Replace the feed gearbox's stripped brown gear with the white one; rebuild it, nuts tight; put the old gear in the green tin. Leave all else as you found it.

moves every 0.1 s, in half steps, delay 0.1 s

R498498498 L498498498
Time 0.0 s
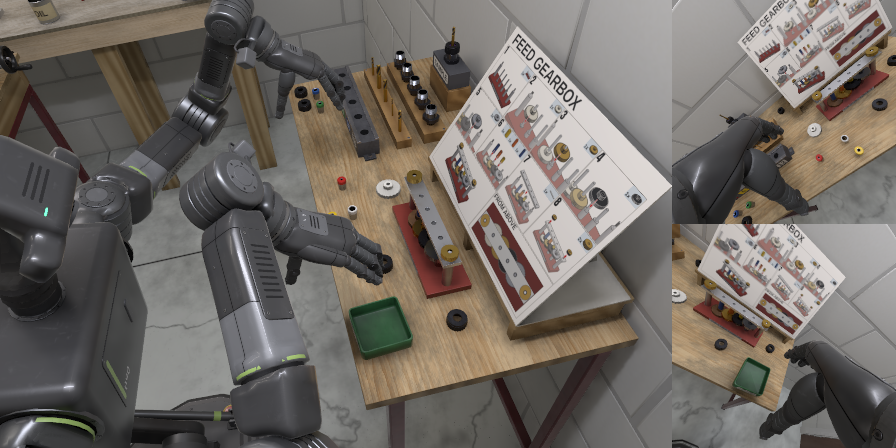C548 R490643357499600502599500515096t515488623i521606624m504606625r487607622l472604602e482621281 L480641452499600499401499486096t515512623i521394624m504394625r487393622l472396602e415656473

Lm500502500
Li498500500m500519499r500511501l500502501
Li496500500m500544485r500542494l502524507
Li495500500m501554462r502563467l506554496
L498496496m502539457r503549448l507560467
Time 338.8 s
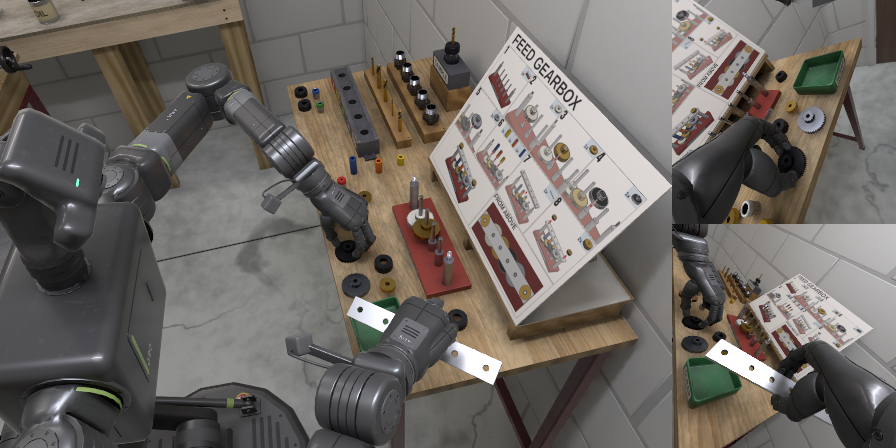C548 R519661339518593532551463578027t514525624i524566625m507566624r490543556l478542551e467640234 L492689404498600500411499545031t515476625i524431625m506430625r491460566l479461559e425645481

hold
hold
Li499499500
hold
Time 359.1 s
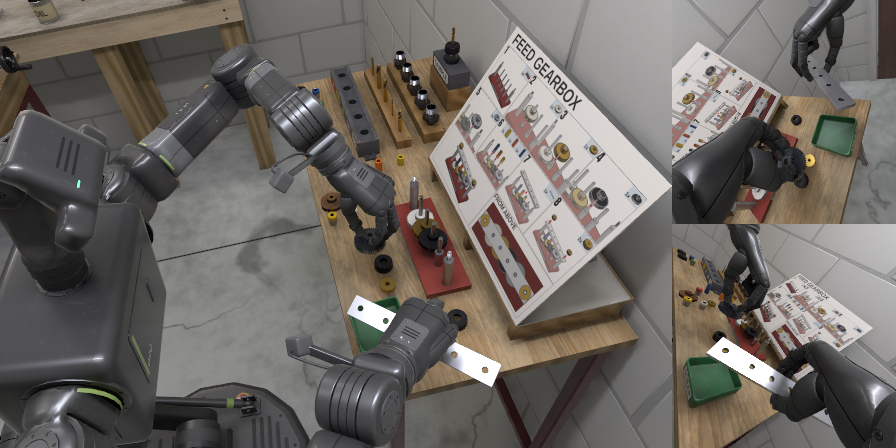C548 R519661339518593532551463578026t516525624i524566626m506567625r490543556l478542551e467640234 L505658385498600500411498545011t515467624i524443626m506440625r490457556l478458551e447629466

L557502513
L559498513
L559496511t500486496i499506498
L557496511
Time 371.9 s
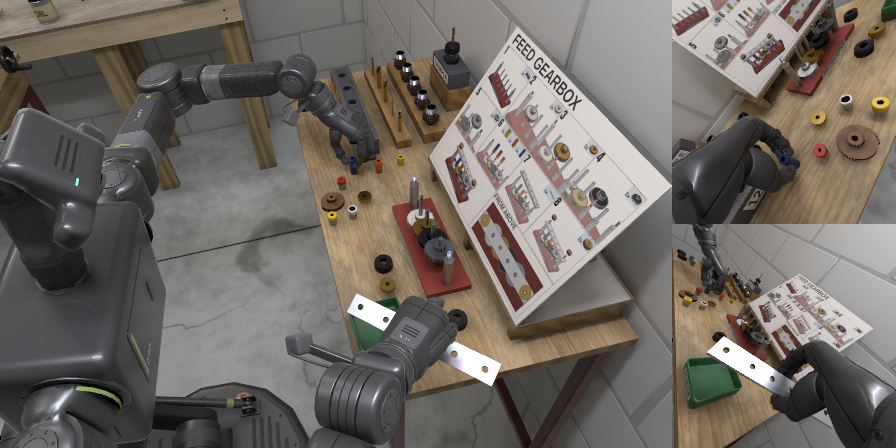C548 R519661339518593532551463578026t515525624i523566625m506567625r490543556l478542551e467640234 L496685462499600499404499529013t515468624i524441626m506439625r490460566l479461560e397646487

L500498498i500506499m500505500
Lt500499500i499502499m500500499
Lt500494498i499503499m500501499r500500499l500500499
Lt501489496i499504498m500503498r500500497l501500497
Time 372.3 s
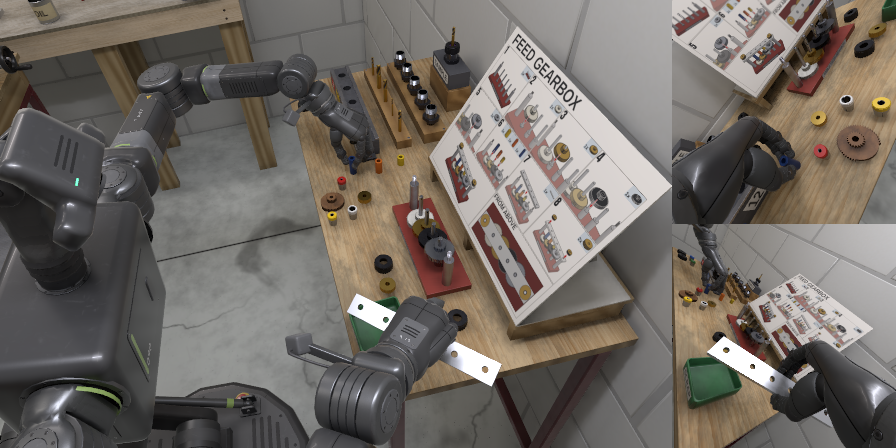C548 R519661339518593532551463578026t515525624i523566625m506567625r490543556l478542551e467640234 L496685462499600499404499529009t515468625i524445626m506442625r490460566l479461560e397646487

Lt501488496i499506498m500505498
Li498507498m500506498r500500497l501500497
Lr500500497l500500497
Lr500500497
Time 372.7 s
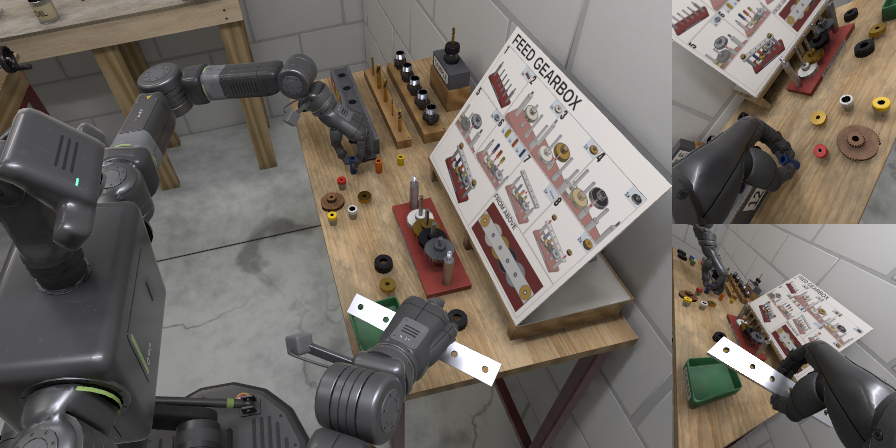C548 R519661339518593532551463578026t515525624i523566625m506567625r490543556l478542551e467640234 L496685462499600499404499529006t515465624i524445626m506442625r490460563l479461557e397646487

Lr500500497l500499498
hold
L498496498r500499497l500499498
L498494498
L498488498
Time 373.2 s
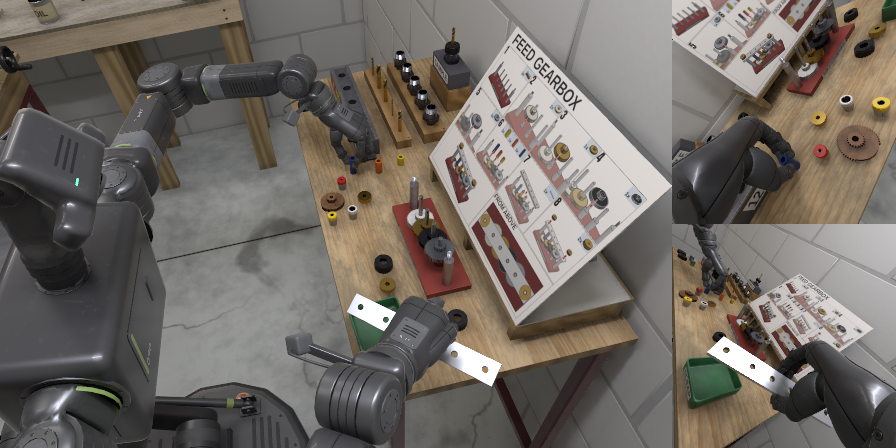C548 R519661339518593532551463578026t515525624i523566625m506567625r490543556l478542551e467640234 L496685462499600499404499529006t515465624i524446626m506442625r490460559l479460553e397646487

L498484498t502490497r500499499l500499499
L498482498
L498484498
L500484498r499499499l500499499
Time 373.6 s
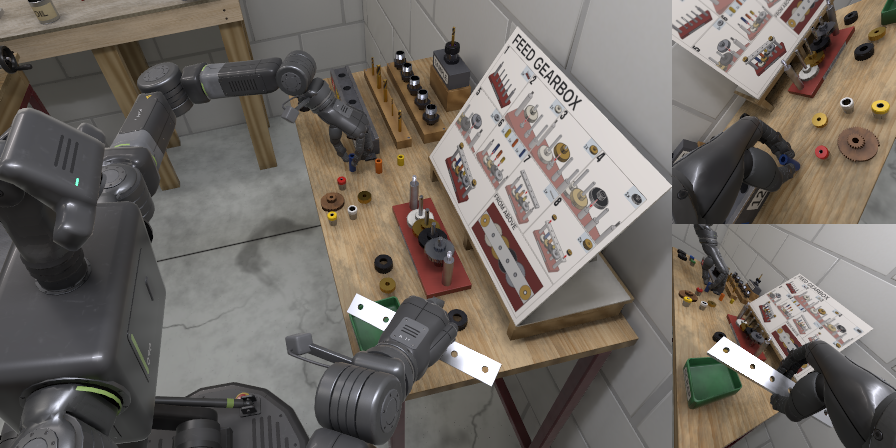C548 R519661339518593532551463578026t515525624i523566625m506567625r490543556l478542551e467640234 L496683462499600499404499529007t515465624i524446626m506442625r490459557l478459551e397646487

L500480498
L498474498
L498466498
Rt502525492i499488497 L496460498
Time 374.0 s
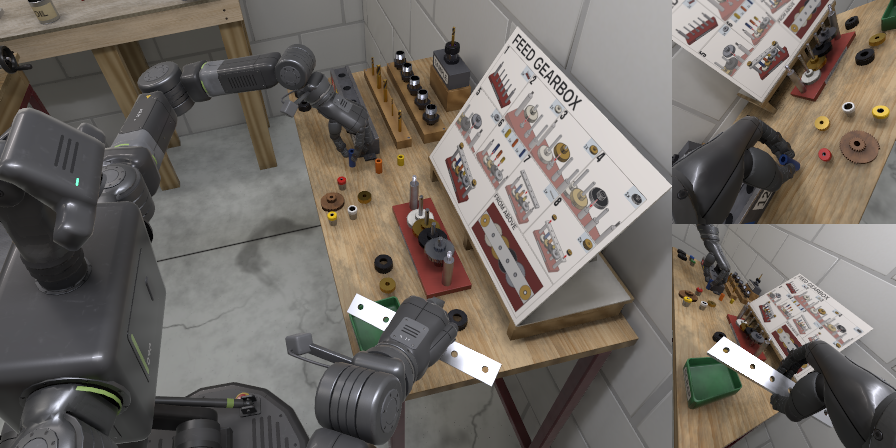C548 R519661339518593532551463578026t515525624i523566625m506567625r490543556l478542551e467640234 L496679462499600499404499529007t515466624i524446626m506443625r490458556l478458551e398645487

L498452498
L498446498
L498440498
L500438498e520484498
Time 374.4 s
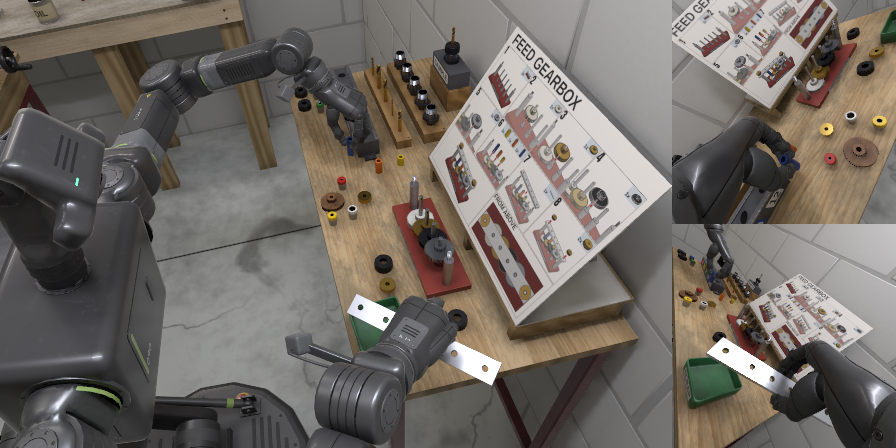C548 R519661339518593532551463578027t515525624i524567626m506567625r490543556l478542551e467640234 L496670462499600499404499529006t515466624i524446626m506443625r490458556l478458551e400644486

L504438494500502500500e524480498
L511448481
L521466464500502500500
L530480451502504500500
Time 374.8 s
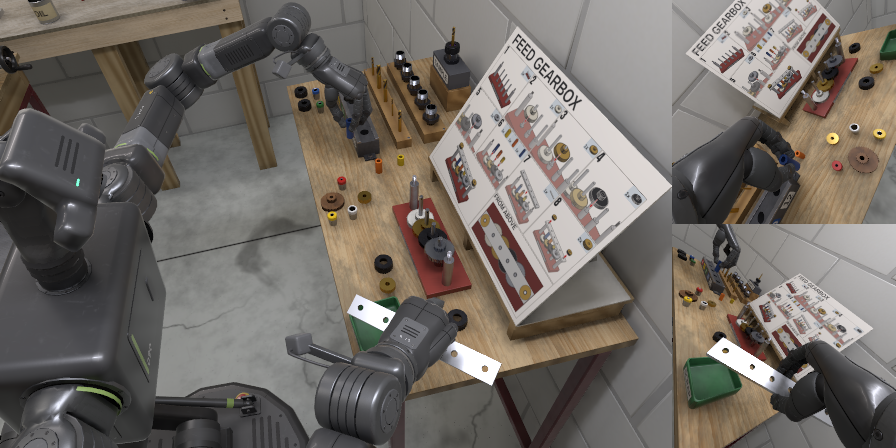C548 R519661339518593532551463578027t515525624i524567626m506567625r490543556l478542551e467640234 L497658460499600499405499530006t515465624i524446626m506443625r490458556l478458551e405641486

L534490447
L534494449500502500500
L534496449500502500500
L534498449500502500500
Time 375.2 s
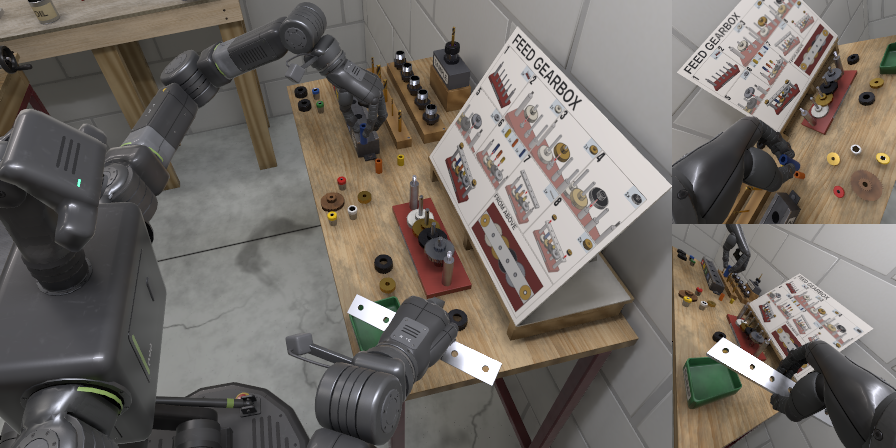C548 R519661339518593532551463578027t515525624i524567626m506567625r490543556l478542551e467640234 L505655450499600500405499532006t515465624i524446626m506443625r490458556l478458551e415639484

L534498447500502500500
L534498447500504498500e543488483
L532496447e543486481
L532496447e542488479
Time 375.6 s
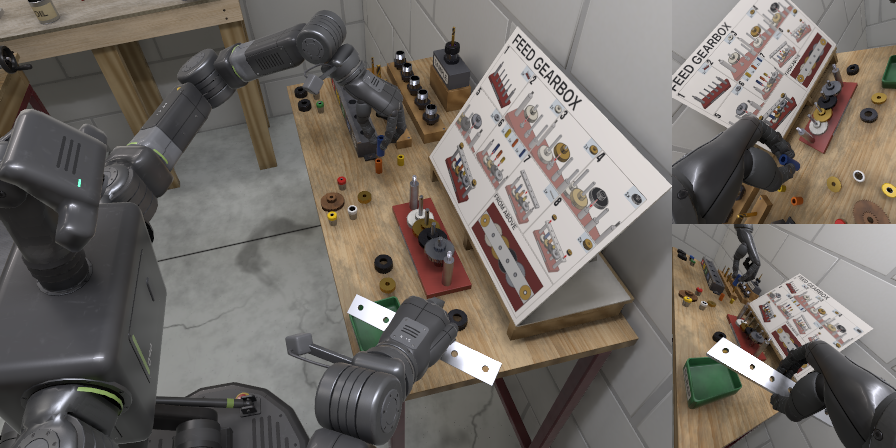C548 R519661339518593532551463578027t515525624i524567626m506567625r490543556l478542551e467640234 L513655440499600500406499534006t515465624i524446626m506443625r490458556l478458551e425637481

L532494447500502500500
L532496449500504500500
L534500449
L532502451
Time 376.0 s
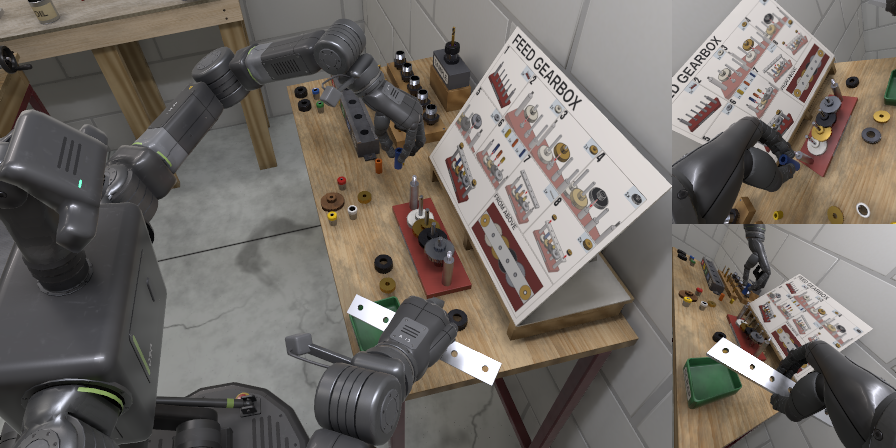C548 R519661339518593532551463578027t515525624i524567626m506567625r490543556l478542551e467640234 L521655429498600500407499536006t515465624i524446626m506443625r490458556l478458551e434635476

L528502454
L523504462
L516512471
L511518483
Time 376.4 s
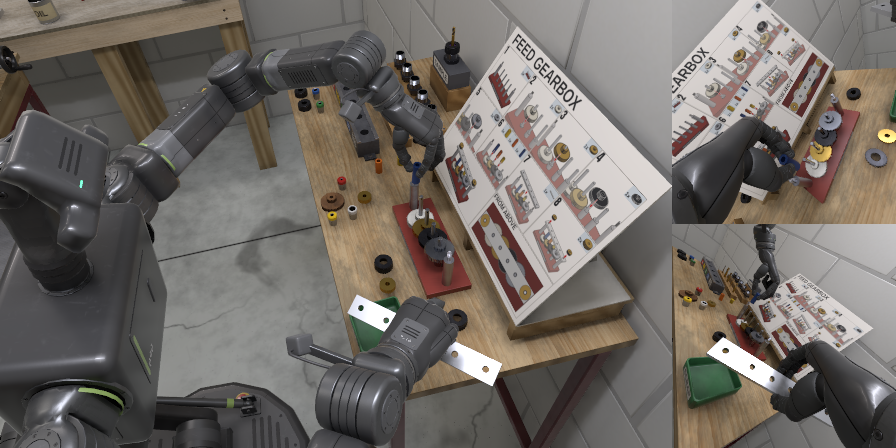C548 R520661339518593532551463578027t515525624i524567626m506567625r490543556l478542551e467640234 L528656419498600500407499536006t515465624i524446626m506443625r490458556l478458551e443634471

L504520494
L498516498
L496510500
L496504500
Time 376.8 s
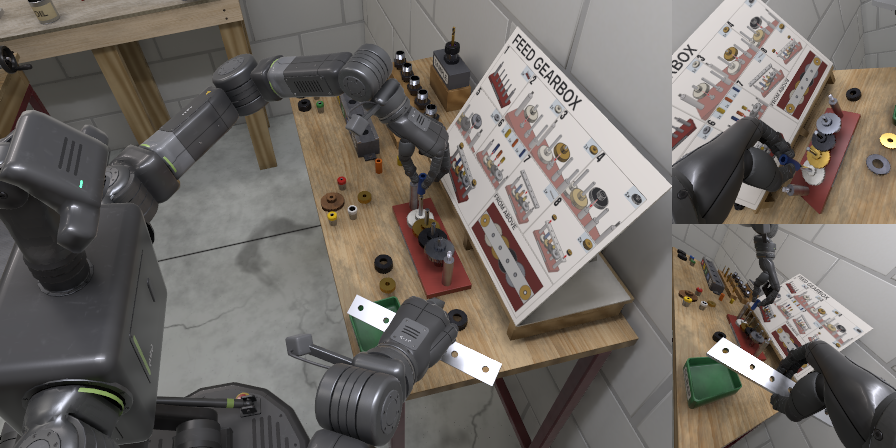C548 R519661339518593532551463578027t515525624i524567626m506567625r490543556l478542551e467640234 L529660417499600500407499536006t515465624i524446626m506443625r490458556l478458551e444636470

hold
L498498500
hold
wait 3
L498498500498500498500
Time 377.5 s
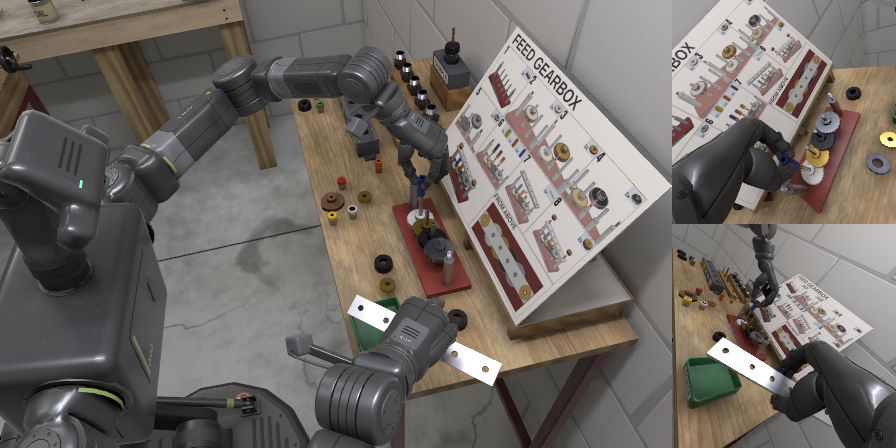C548 R519661339518593532551463578027t515525624i524567626m506567625r490543556l478542551e467640234 L529661417499600500407499536006t515465624i524446626m506443625r490458556l478458551e444636470

L496500500496500496500
L496500500494500496500
L496498500494500496500
L496498500494500496500
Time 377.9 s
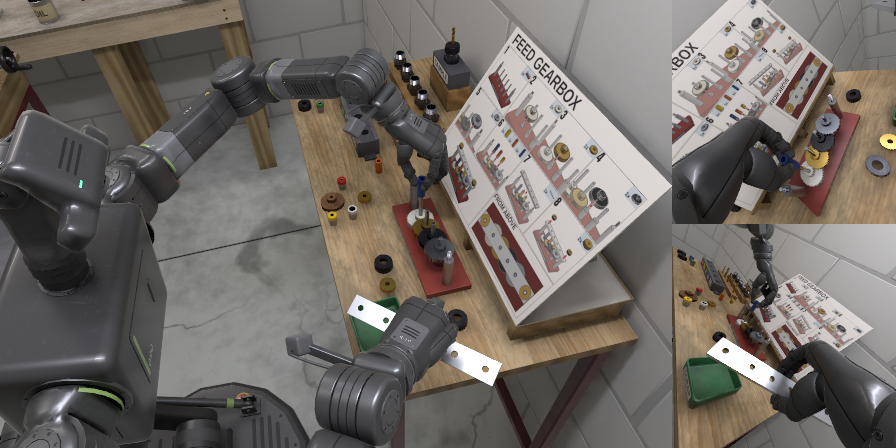C548 R519661339518593532551463578027t515525624i524567626m506567625r490543556l478542551e467640234 L529661417501600496407502536006t515465624i524446626m506443625r490458556l478458551e443637471

L496500500
hold
Ri498487496 L498498500498502500500
L498498500
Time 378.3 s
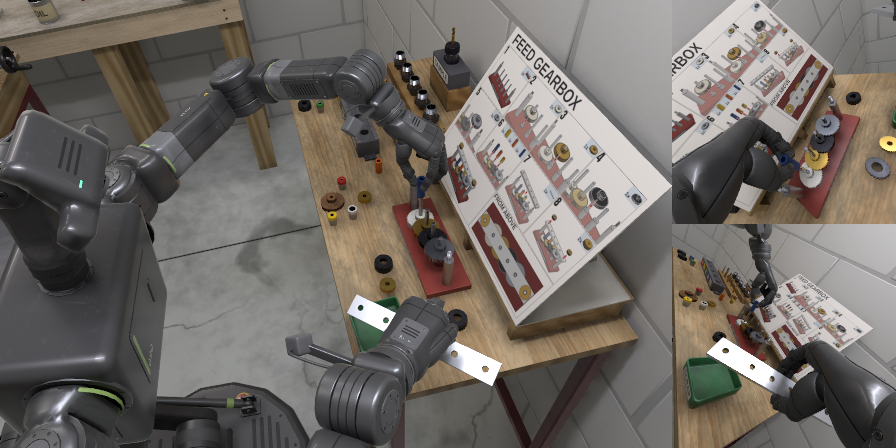C548 R519661339518593532551463578027t515525624i524567626m506567625r490543556l478542551e467640234 L529662417502600494407504536006t515465624i524446626m506443625r490458556l478458551e442638472

L498498500500500500500
Lt501491498i499507497m500506497r500499500
hold
hold
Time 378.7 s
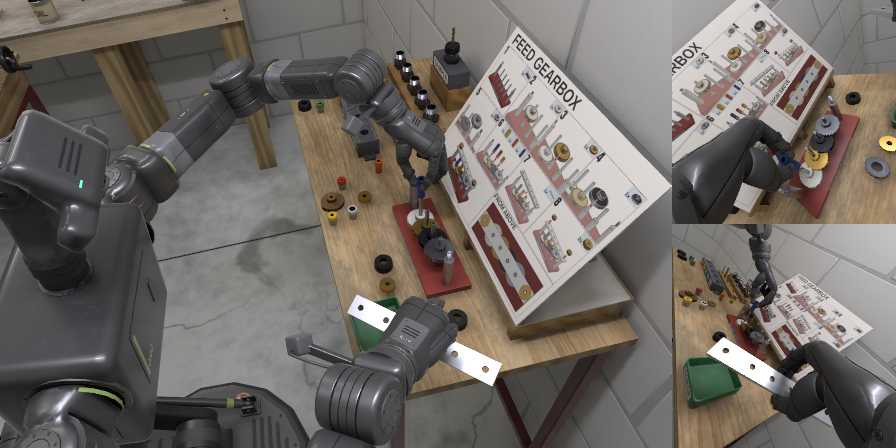C548 R519661339518593532551463578027t515525624i524566626m506567625r490543556l478542551e467640234 L529662417502600494407504537007t515466624i524447626m506443625r490458556l478458551e442638472

hold
L498500500
Lt502489497i498505498
L498502500
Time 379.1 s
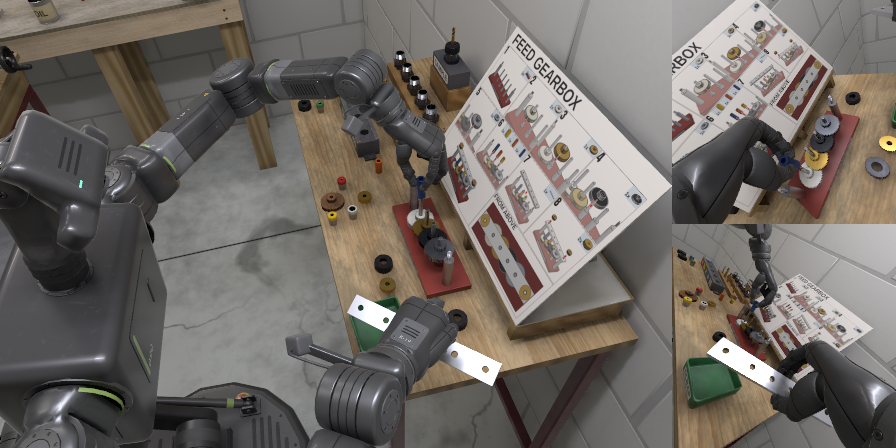C548 R519661339518593532551463578027t515525624i524566626m506567625r490543556l478542551e467640234 L529662417502600494407504537007t515467624i524447625m506443625r490457556l478458551e442639472

L500502498
L500502498
L498504500
L498498500
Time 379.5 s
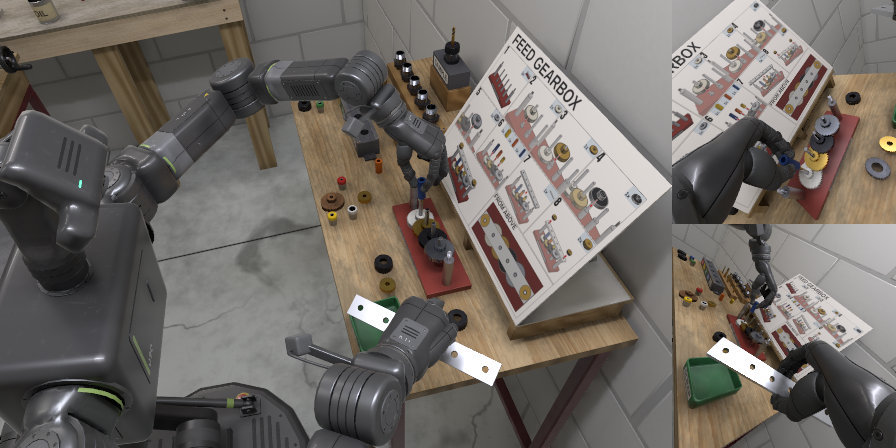C548 R519661339518593532551463578027t515525624i524566626m506567625r490543556l478542551e467640234 L529662417502600494407504537007t516466624i524446625m506443625r490457556l478458551e442639472

hold
hold
hold
hold
